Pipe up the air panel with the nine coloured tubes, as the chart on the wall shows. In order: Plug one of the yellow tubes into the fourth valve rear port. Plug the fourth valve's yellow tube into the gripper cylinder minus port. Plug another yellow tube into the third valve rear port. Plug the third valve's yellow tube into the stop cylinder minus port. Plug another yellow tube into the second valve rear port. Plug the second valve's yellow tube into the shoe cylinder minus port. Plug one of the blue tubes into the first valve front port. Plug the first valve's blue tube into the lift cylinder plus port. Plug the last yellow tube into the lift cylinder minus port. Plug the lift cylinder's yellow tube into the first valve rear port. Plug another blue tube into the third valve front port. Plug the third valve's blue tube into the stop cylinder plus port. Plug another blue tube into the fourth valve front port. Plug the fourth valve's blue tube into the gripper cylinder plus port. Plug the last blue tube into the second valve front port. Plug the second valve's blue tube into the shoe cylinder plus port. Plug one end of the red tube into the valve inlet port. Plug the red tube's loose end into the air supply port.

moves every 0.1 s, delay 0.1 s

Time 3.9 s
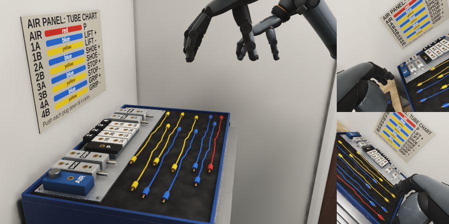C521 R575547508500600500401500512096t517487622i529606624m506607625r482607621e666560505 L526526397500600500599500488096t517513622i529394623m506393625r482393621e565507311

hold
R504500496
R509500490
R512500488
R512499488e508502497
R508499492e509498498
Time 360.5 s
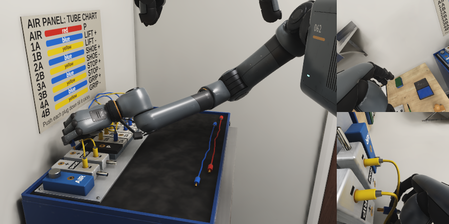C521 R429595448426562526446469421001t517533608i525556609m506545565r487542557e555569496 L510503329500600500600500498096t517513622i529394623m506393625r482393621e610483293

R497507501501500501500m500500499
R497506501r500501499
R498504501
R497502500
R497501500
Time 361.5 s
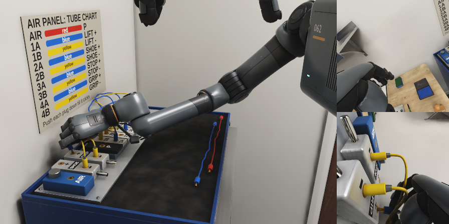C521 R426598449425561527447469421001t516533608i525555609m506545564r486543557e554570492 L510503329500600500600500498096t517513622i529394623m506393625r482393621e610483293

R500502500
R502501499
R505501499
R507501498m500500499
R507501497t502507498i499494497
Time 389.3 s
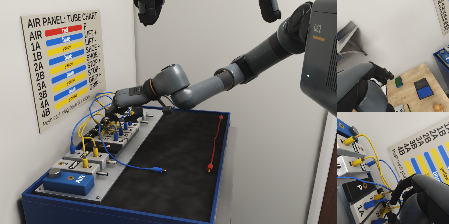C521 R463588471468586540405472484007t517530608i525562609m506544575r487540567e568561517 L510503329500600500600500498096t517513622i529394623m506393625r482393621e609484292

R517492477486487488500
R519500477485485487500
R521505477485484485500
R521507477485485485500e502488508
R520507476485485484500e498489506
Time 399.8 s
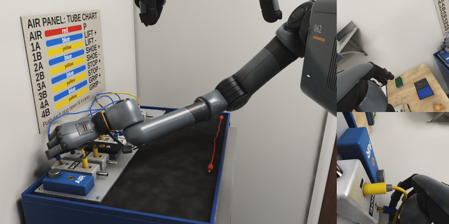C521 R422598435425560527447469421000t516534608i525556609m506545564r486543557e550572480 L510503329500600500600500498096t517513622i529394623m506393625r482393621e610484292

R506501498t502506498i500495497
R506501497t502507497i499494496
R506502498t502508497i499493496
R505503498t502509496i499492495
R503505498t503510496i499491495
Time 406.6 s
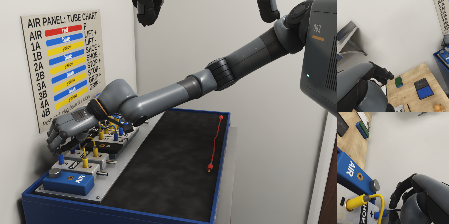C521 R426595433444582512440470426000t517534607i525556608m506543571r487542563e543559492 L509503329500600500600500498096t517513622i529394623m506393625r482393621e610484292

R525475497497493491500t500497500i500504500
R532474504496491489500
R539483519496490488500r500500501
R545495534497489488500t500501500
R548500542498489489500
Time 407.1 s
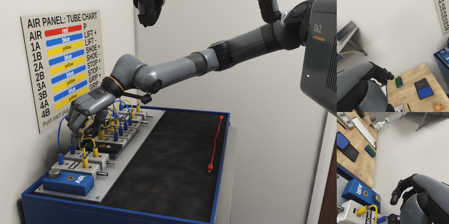C521 R444585437458591499447474419007t517530607i525563609m506543575r487541566e545547508 L509503329500600500600500498096t517513622i529394623m506393625r482393621e610484292

R548502543498490490500
R547503542498490490500
R546503543498490489500
R545503542498490489500
R545503542498489490500
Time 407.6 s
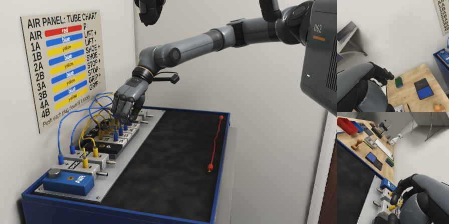C521 R471586459476597489458480411006t517531608i525563609m506543575r487541567e564531529 L510503329500600500600500498096t517513622i529394623m506393625r482393621e610484292

R546503543499488490500
R547502543499487489500
R546503543500485489500
R545503542501483490500
R545503542502482490500e513482503
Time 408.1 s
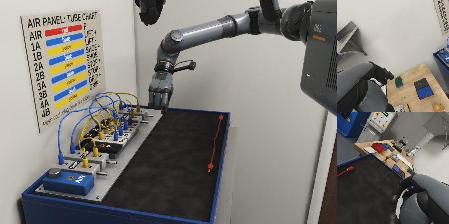C521 R498587482497599484478484404006t517531608i525563609m506543575r487541567e580520536 L510503329500600500600500498096t517513622i529394623m506393625r482393621e610484292

R545503542503480490500
R546503542504479491500
R547504542504479491500
R547504542503479490500
R546504542503479490500
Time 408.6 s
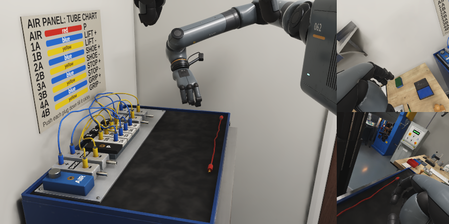C521 R521588501516598492509490401006t517531608i525563609m506543575r487541567e587511537 L510503329500600500600500498096t517513622i529394623m506393625r482393621e610483292

R546503541504479490500
R545504540504478491500
R537509532505476492500
R527515522505475493500
R514521510506474495500
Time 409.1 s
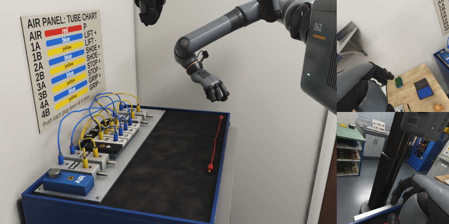C521 R547591524533594511551492414006t517531608i525563609m506543575r487541567e591507537 L510503329500600500600500498096t517513622i529394623m506393625r482393621e610483292

R504525501506473496500
R500523498505475497500
R499519498504480498500
R500515498504485499500
R501511499503489500500
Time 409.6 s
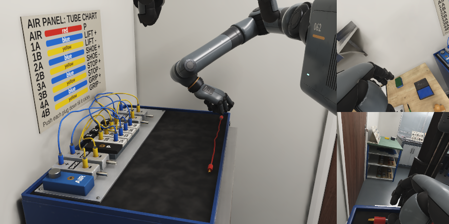C521 R550603525531589533582493443006t517531608i525563609m506543575r487541567e587520537 L509503329500600500600500498096t517513622i529394623m506393625r482393621e610483292

hold
hold
R499500500500500500500
hold
R500501501
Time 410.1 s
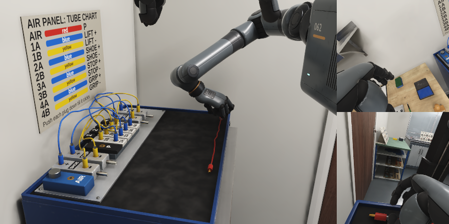C521 R550605525528589537586494449006t517531608i525563609m506543575r487541567e586523537 L510503329500600500600500498096t517513622i529394623m506393625r482393621e610483292

R502506505498501500500
R504511508496503501500
R503512508496503501500
R501509506
R499507503499501500500
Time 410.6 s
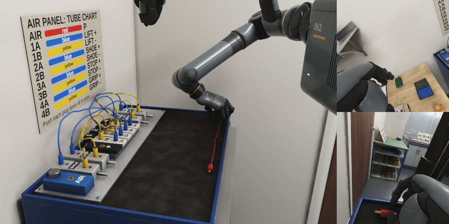C521 R551609528529590532584492446006t517531608i525563609m506543575r487541567e587524537 L510503329500600500600500498096t517513622i529394623m506393625r482393621e610483292

R497506501
R497506500
R498506500
hold
Rt500499501
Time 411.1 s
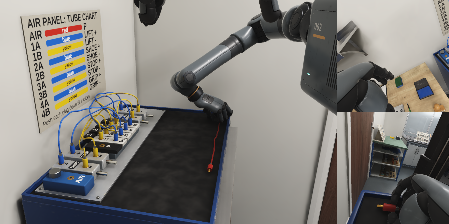C521 R550612529529591531584492446005t518532607i525563609m506543575r487541567e586527537 L510503329500600500600500498096t517513622i529394623m506393625r482393621e610483292

Rt499498501
hold
Rt499500501i500498500
Rt499503501i499495500
hold
Ri499495500
Rt499502500i500500501
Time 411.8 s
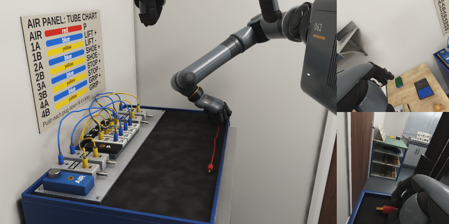C521 R549612529528591531584492446001t518534607i525559609m506543575r487541567e586527537 L510503329500600500600500498096t517513622i529394623m506393625r482393621e610483292

Rt500499500i500499499
Rt500501499i500497498m500500497r500500497
hold
Rt500503499i500496498m500500497r500500497
Ri500497499m500500497r500500497
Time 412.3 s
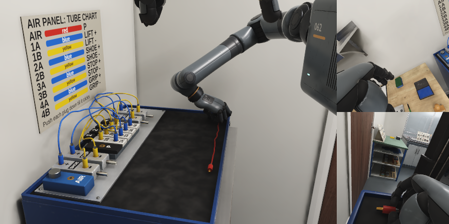C521 R550612529529591531584492446000t518534607i525558608m506544572r487541564e586527537 L510503329500600500600500498096t517513622i529394623m506393625r482393621e610483292

Rm500500497r500500497
Rm500500497
Rm500500497r500500497
hold
Rm500500497r500501498
R501498500
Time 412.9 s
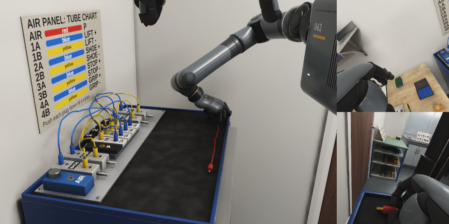C521 R549612529529591531584492446000t518534607i525558608m506544567r487541559e586527537 L510503329500600500600500498096t517513622i529394623m506393625r482393621e610483292

R501495500
R500493500m500501499r500501499
R500491500t500501500m500501501r500501500
R500488500m500500502r500500501
R500484500r500499502
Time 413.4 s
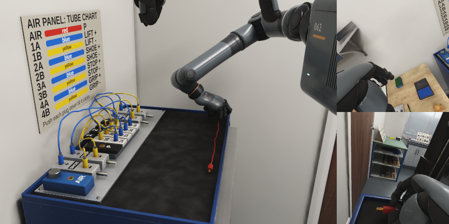C521 R550609529529591531584492446001t517534607i525557609m506544565r487542558e587525537 L510503329500600500600500498096t517513622i529394623m506393625r482393621e610483292

R500485500t501502499i500498499m500500502
R500488500
R500493501
hold
hold
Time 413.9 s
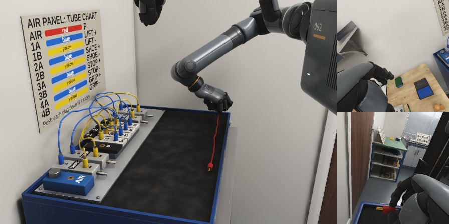C521 R550603529528591531584492446001t518533607i525557608m506544568r487541560e588520538 L510503329500600500600500498096t517513622i529394623m506393625r482393621e610483292

hold
R492491494499504500500t500503499
R484481489499509500500m500500499
R476473484498515501500t500504499i500497499r500500499e490495499
R469467479497519501500m500500498r500501499
R462469474497523502500
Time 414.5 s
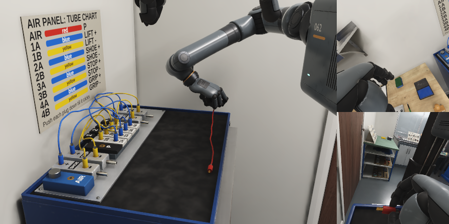C521 R543595524531592525576492435001t517534607i525557609m506544567r487541560e585519537 L510503329500600500600500498096t517513622i529394623m506393625r482393621e610484292

R458475471497526504500t501505498i500496498m500500498r500501498
R458485469496527505500i499495497m500500498
R458491468496527507500t501506497r500501498
R457494468496527507500t501507497i499494497m500500498
R457494468496527507500i500493496
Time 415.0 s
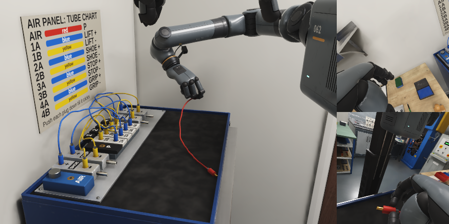C521 R521584508530595504538492408000t517534607i525557609m506544565r487542558e578522536 L510503329500600500600500498096t517513622i529394623m506393625r482393621e609484292

R458494468496527508500r500500499
R458494467496527509500t502508496e497499499
R459494467497527510500i499492496
R459494467499527512500
R461495468502525514500
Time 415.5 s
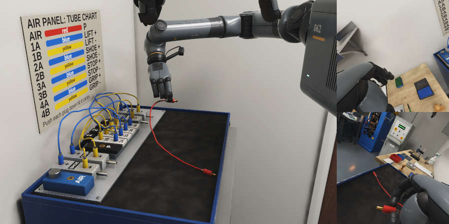C521 R496580490513598487491488401000t517535607i525557609m506544563r486543556e574524534 L510503329500600500600500498096t517513622i529394623m506393625r482393621e610484292

R463495469504524515500
R464495469505524516500
R465495469505524517500
R469495470504521516500e491499497
R472495472503517515500
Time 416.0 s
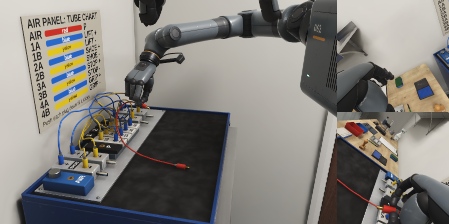C521 R476578475485599495454488412000t517534607i525557609m506544563r486543556e573523534 L510503329500600500600500498096t517513622i529394623m506393625r482393621e610484292

R473496474504517514500
R471496473504518514500
R470498474505519515500
R473505479507520516500
R479514485509520516500
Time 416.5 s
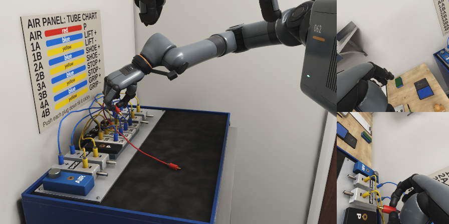C521 R457576460460591515428479433000t517535607i525557609m506544563r486543556e562538526 L510503329500600500600500498096t517513622i529394623m506393625r482393621e610484292

R487525493512518515500
R493531500514516514500
R497533502514514512500
R498530502512512510500
R498522502509509508500
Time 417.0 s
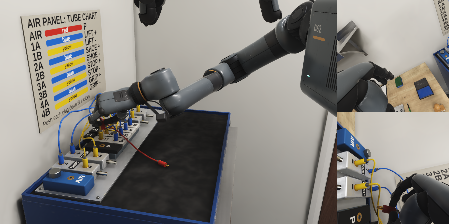C521 R450588458449572548416472453000t517535607i525557609m506544563r486543556e558560510 L510503329500600500600500498096t517513622i529394623m506393625r482393621e610484292

R499516501507506506500
R500509500t502505498i500495497m500501500
Rt502503499i500497498
Rt501503499m500500501r500500501
Rm500499502
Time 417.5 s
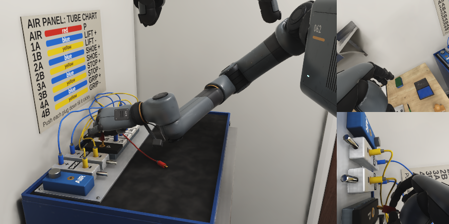C521 R449595459448562559415469458000t517535607i525557609m506545563r486543556e557565504 L510503329500600500600500498096t517513622i529394623m506393625r482393621e610484292

R500500501t501504498i500496498r500499502
R499502503501501501500i500495498r500499501
R499503504t501505498m500501499
R499504505501501501500r500501499
R498503506
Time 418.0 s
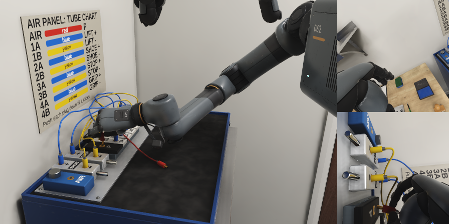C521 R449596460448561560415469458000t518534607i525557609m506544565r487542558e558566504 L510503329500600500600500498096t517513622i529394623m506393625r482393621e610484292

R498503504501500501500
R498502502
R499502501
R499501501
R498501502e498496502
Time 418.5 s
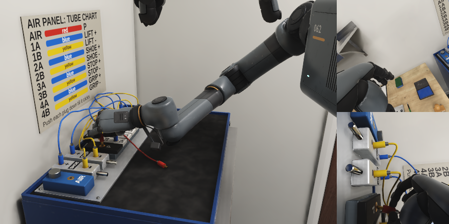C521 R448597462448559561415468458000t518534607i525557609m506545564r486543557e558566504 L510503329500600500600500498096t517513622i529394623m506393625r482393621e610484292

R498501502
R498502503
R498502503
R499502502
Rt501506497i499494496
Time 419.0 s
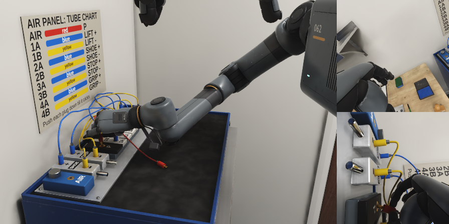C521 R447598463448559561415468458000t518534607i525557609m506545564r486543557e557565505 L510503329500600500600500498096t517513622i529394623m506393625r482393621e610484292

R501501499t501505498m500500499r500500499
R502501497t501506497
R503500495t502505498i500495497
R503500494t502504498
R502500494
